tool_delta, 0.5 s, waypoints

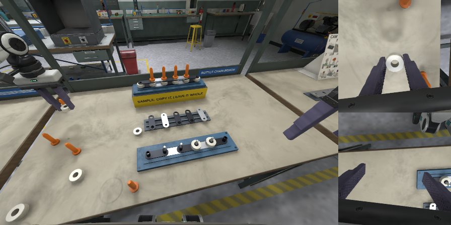R 390 254 164, 0 100 0, -100 0 0, 128. L -478 359 378, -1 100 1, -98 -1 -20, 38. Base. Camera 452, 0 72 69, 100 0 0

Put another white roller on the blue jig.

R500500500 L596341490501501500490 B500500500
